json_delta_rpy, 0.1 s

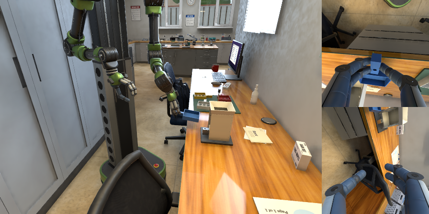R 301 -192 268, 74 16 -66, 63 18 75, 42, tips 0 -30 145, 12 29 147, -12 29 147. L 388 111 94, 37 13 -92, -47 88 -6, 14, tips 0 15 144, 12 -15 146, -12 -16 146. Base. Camera 1010 -729 600, -62 67 -41, 74 67 -1

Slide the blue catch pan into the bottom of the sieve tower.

{"right": {"position": {"x": -0.3, "y": -0.4, "z": 0.0}}, "left": {"position": {"x": -0.3, "y": -0.3, "z": 0.2}, "grip": 0.00}}
